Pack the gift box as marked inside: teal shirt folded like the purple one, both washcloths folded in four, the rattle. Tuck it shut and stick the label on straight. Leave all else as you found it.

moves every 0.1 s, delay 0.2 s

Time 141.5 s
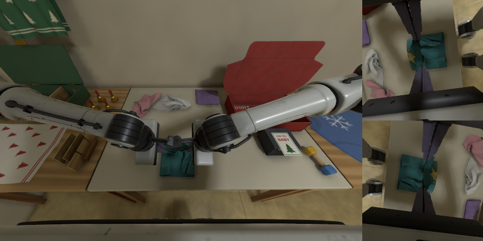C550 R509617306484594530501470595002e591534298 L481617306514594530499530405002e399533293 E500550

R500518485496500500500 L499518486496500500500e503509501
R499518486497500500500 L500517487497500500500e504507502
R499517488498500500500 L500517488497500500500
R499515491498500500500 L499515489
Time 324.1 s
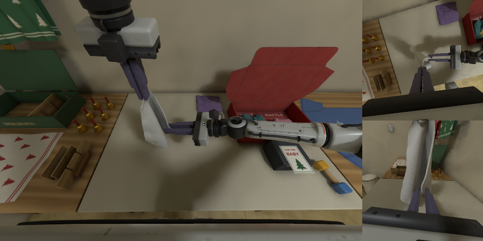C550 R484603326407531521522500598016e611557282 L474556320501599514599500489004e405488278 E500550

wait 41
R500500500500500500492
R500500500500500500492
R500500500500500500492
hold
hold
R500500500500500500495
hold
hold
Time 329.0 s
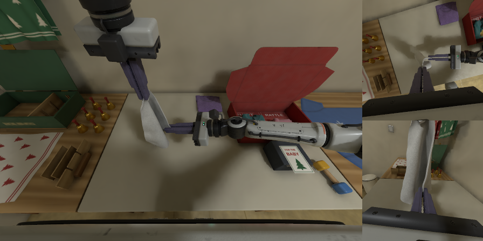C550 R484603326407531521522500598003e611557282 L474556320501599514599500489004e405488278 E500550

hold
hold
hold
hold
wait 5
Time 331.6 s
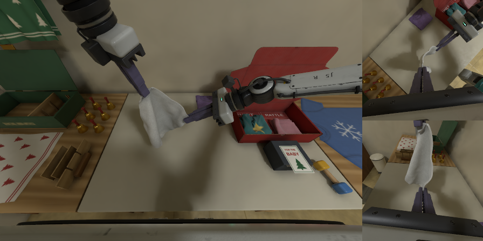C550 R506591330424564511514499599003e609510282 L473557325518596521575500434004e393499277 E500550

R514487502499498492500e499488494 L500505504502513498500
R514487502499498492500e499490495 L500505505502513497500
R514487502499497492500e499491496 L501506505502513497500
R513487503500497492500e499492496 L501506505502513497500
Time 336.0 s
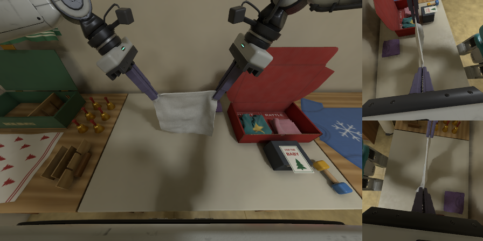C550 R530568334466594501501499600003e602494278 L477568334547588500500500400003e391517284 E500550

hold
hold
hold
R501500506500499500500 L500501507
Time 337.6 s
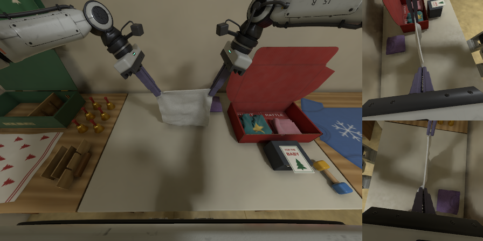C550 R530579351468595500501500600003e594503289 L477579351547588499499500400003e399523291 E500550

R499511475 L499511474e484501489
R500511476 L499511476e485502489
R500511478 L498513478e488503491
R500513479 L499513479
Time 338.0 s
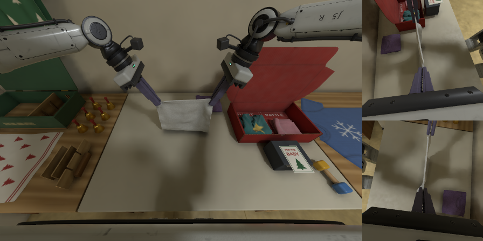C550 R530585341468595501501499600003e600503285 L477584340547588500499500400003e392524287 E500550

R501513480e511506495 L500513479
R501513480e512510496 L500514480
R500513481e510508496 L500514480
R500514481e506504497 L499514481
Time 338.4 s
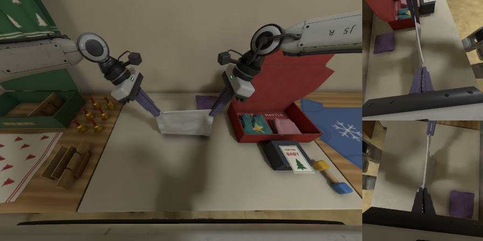C550 R531590332468595500501500600003e605505282 L477590331547588500499500400003e387526283 E500550

R499514480e506503497 L499514481
R500514480e508508497 L499514482
R500515480e509512497 L500515481
R500515481e509511497 L500515482
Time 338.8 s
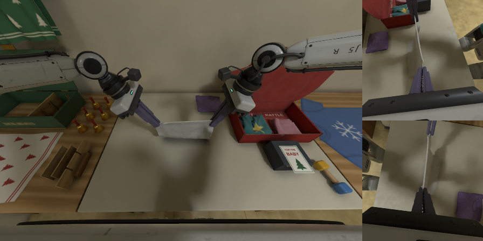C550 R530596323468595500501500600003e609507280 L477597323547588500499500400003e384528280 E500550

R501515481e507511498 L499515482
R500516482e507513499 L500515482
R500516483e505511499 L500516482
R500515483e504508499 L500515482
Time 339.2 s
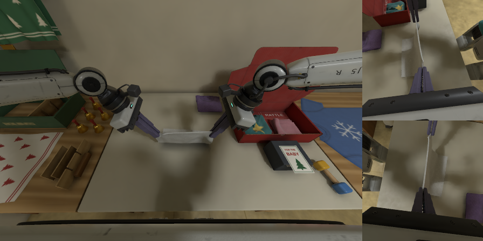C550 R530603315468595500501500600003e613512279 L476603315547588500499500400003e381530277 E500550

R500515482e504510499 L500515482
R500516482e506515499 L500516482
R500517483e504516500 L500517482
R500516483500499500500e505514499 L500516482
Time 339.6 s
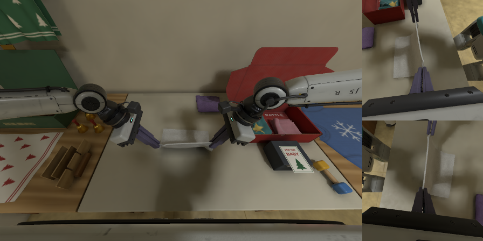C550 R530610307468595500501500600003e615517279 L477610307547588500499500400003e379533275 E500550

R499516481e505515499 L499516481
R499515481e504513499 L499515481
R499515482 L499514482
R500514483 L500514483
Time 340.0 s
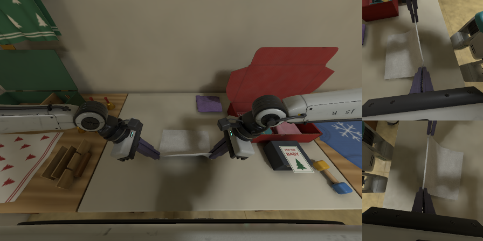C550 R530617299468595500500500600003e617523278 L476617299547588500499500400003e378536273 E500550

R500512485e503511499 L500512485
R501509489e503512498 L500509488
R501506493e502510498 L500506492
R501503496e501508498 L500504496
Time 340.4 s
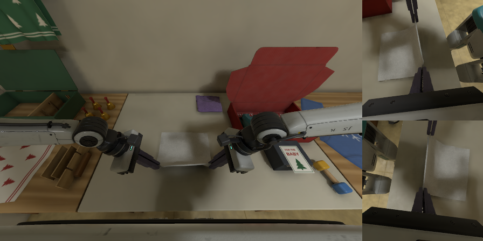C550 R530623292468595500500500600003e618528278 L476623292547588500499500400003e377538272 E500550

hold
R500500500
hold
hold
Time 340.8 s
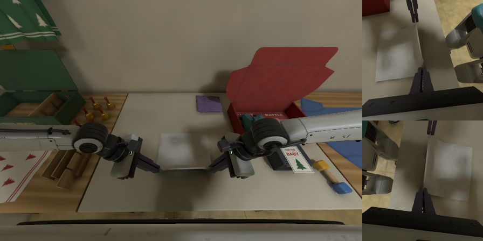C550 R530624291468595500500500600003e619530277 L476624290547588500499500400003e377539272 E500550

R501497502499500499500 L501496503499500500500
R501493505 L501492506
R501489509498500499500 L501489510498500501500
R501487512497500499500 L502487513497500501500
R500488513497500499500 L502486515497500501500
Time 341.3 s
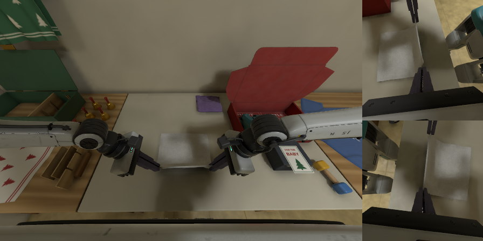C550 R531621293469595499500502600003e618528278 L477621293547588498499498400003e378537273 E500550

R500489513497500500500 L501488516497500500500
R500490514497500500500 L500490516497500500500
R500492515497500499500 L501492516497500501500
R500494516496500498500 L501494517497500502500
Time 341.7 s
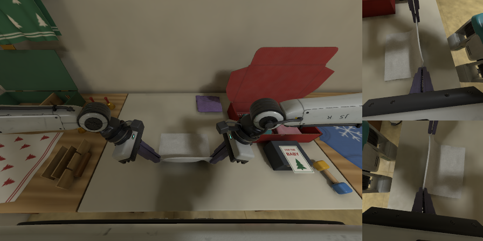C550 R531616299470595494501506600003e617526279 L477616300546589494500493400003e380535276 E500550

R500494517495500499500 L500494518496500502500
R500495518495500499500 L500494519495500501500e511496511
R500496519495500499500e489498510 L500495518495500501500e512496512
R499497519496500499500 L500497518495500501500
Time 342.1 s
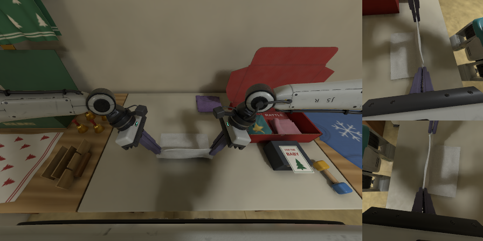C550 R531613306472595488501513599003e613525283 L477613307544589488500487401003e384533281 E500550

R499499518496500499500 L499500517496500501500
R500504517496500499500 L499504517496500501500
R501507517496500500500 L500507518497500501500
R500510516497500500500 L500511517497500501500
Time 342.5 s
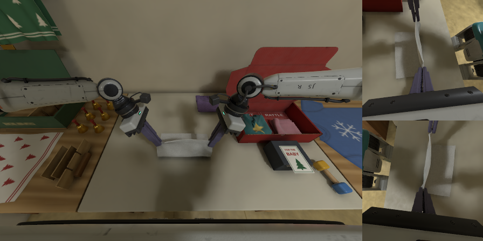C550 R530613315473595481501520598003e608526288 L477613315542589482500480402003e389534285 E500550

R500512516497500499500 L500512516497500501500
R499512516497500499500 L501512516496500501500
R499512516497500499500 L500512516497500501500
R500513515497500499500 L500513515497500501500
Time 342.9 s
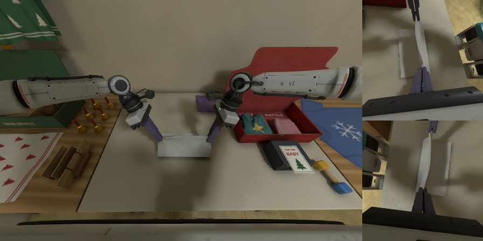C550 R530618322474594476501525597003e602530292 L477618323541588477500475403003e396538290 E500550

R500513513497500499500 L499514514497500501500e517507510
R500514513497500500500 L499514513497500501500
R501514514497500500500 L500514513498500501500
R501515514497500499500 L500515513497501501500
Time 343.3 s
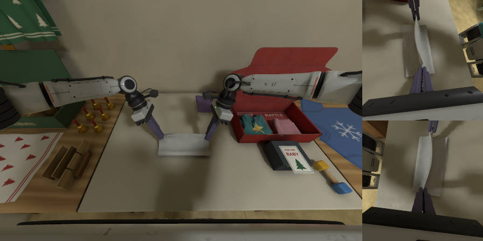C550 R530625328475592471501530595003e595536296 L477624329540587473500470405003e403542294 E500550

R501514513497500499500 L500514513497500501500
R500513511497500499500 L500513511497500501500
R500511510497500499500 L501511510497500501500
R500509507 L501509508497500501500
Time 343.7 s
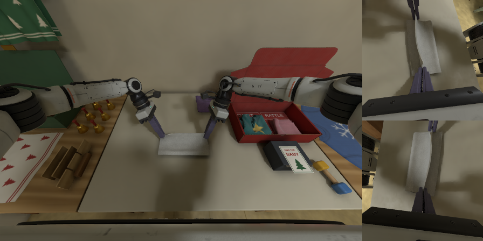C550 R530631333476591467501535594003e587542299 L477630334539586468500465406003e411548297 E500550

R500507505499500500500 L500507506
R500504503499500500500 L500504502
hold
hold
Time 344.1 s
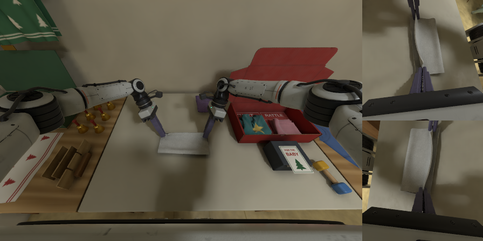C550 R531634336476590464501537593003e583545300 L477633337538586466500463407003e416550299 E500550

hold
R500499500500500500514 L500500500499500500515
R500499500500499500507 L500500500499500500506
R500500500
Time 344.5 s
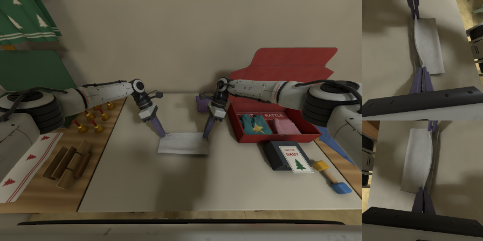C550 R530634336476590464501537593003e583545300 L477633337538586466500463407003e416550299 E500550

hold
hold
hold
R500500500500500500497
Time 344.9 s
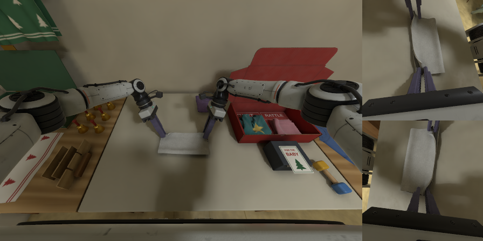C550 R530634336477590464500537593010e582545300 L477633337538586465500462407009e417551299 E500550

hold
R500500500500500500505
hold
hold
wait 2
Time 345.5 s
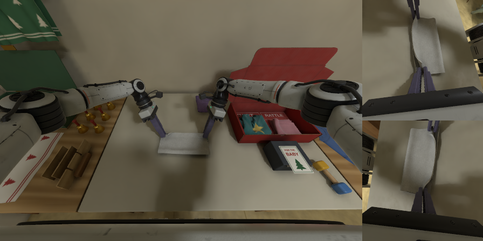C550 R530634336477590464500537593005e582545300 L477633337538586465500462407009e417551299 E500550

hold
hold
R500500500502500499500 L499500501503501501505
R501499501504500499505 L499499503505501501500
R501499504507500499500 L499498504507501502500
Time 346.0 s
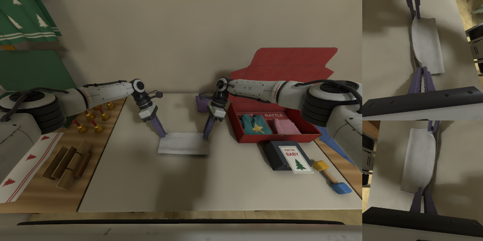C550 R530634336477591465500536593009e583545300 L477633337537586466500464407009e416550299 E500550

R501499506508500498506 L500500506508501503506
R500499507508500497500 L499500509509501504500e496489501
R500500510508499497500 L498500511509501504500e497489501
R500501513508499496500 L498500513508501504500e501492502
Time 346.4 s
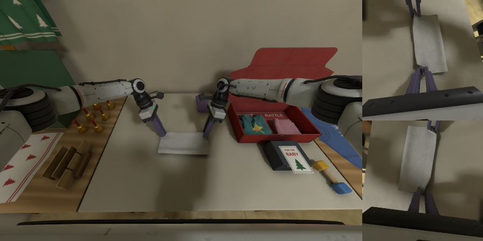C550 R531633338480595475501525597015e586541300 L477633340533591476500475403015e413546298 E500550

R500500514508499496500e494491501 L498501514507501504500e503495502
R500499510507499497500e497490502 L499500512506500504505e503493501
R501496508505499498503 L500498508505499503503
R501494505504499499500 L501495505505499503500
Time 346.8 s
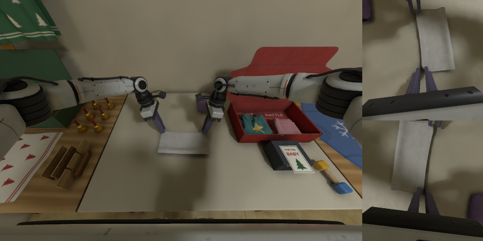C550 R531633344485598486501514599015e585537300 L476633345527595486500486401020e414543299 E500550

R500491504504498500504 L500491504505499503500
R500489503504498501500 L500489502504499503500
R499489502503499501500 L500489502503499503500
R499491501502499500500 L500491502502499502500
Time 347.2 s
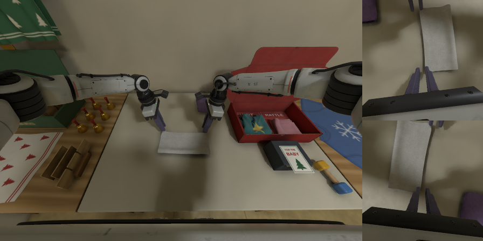C550 R531629345486599492498508600019e587534300 L476629347523597494502493400018e413538299 E500550

R500493501502499500500 L500493501501500502500
R500497500501500500500 L500496500
L501498500500500500500
R500500500
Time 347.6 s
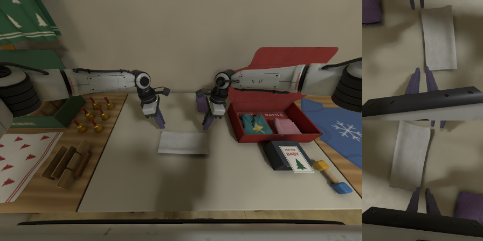C550 R531626346486599495498505600019e588532299 L476626347520598496503495400018e413536299 E500550

hold
R500500500500499500504 L499500499500500500505
R501498499501496500500 L496498498500498501500
R501496497501493499500 L491494497500496501503
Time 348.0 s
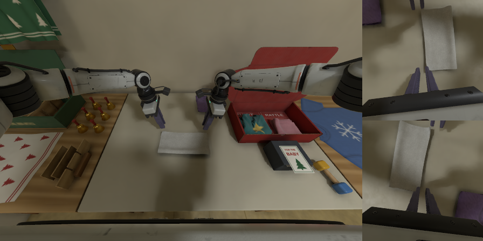C550 R531626346486599495497505600019e588532299 L476626347521598496503495400018e413536299 E500550

R502494495502489499500 L487490495501493501500
R502493494503485499500 L483488493501492501504
R503493494503484500500 L482488492500491502500
R502494495502485500500 L482489493500491502500e484487491
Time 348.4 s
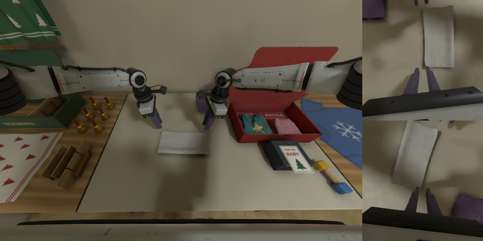C550 R531624344488599496481502598023e590530298 L471622345519598499512497401021e407532297 E500550

R502495495502485499500 L483490492501491502500e484486490
R502495493503484499500 L483490491501491502503e485488490
R502495493503484499504 L482490491500491502500e485489489
R502496494502485499500 L482490492500492502500
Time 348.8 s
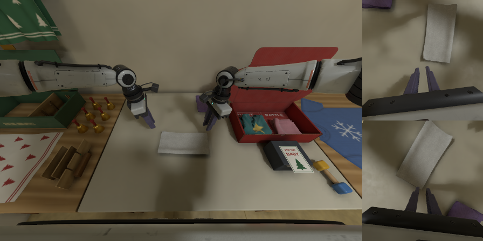C550 R532621341489599497458498591023e593528297 L463617342516599503526499403024e400526292 E500550

R501498494502485499500 L483492492500492502500
R501499494503484499503 L484492491500491501500
R501499494503484500500 L483492490500491502500
R501499494502485501500e505496497 L483494490499492502505
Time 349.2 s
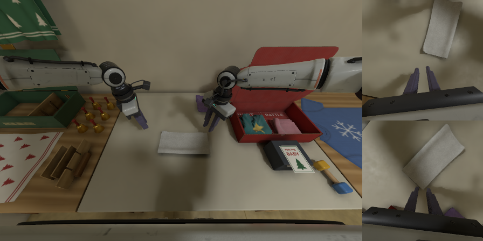C550 R533620339491600499438495578027e594527296 L456613338514599506539500408024e393523287 E500550

R502500494501485501500 L483494490498492502500
R502501494501484501500 L482494490498492502503
R501501494502484501504 L483494489498492503500
R501501494502485501500 L483494488498492503500
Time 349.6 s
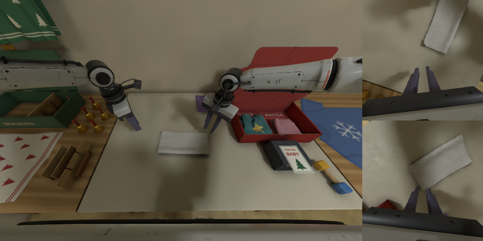C550 R534620336490599500421492561026e597526295 L448611334510599506550500414029e388521282 E500550

R500502494502485501500 L483494489498492502500
R500502493502484501500 L483495489498492502500e492495490
R500502494502484501500 L483495489498492502500e493494490
R500503495502485501500 L484494489498492502500
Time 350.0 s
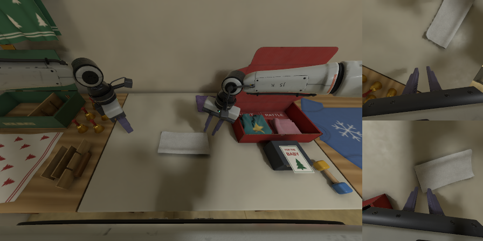C550 R534620333488599500409489540030e600527293 L441608329506600504561500420027e384519277 E500550

R500504495502485501500 L484495488498492502500
R500504494501484501500 L484497488498492503504
R500504494501485500503 L485497489498492503500
R501504494502488500500 L487498490498493502500
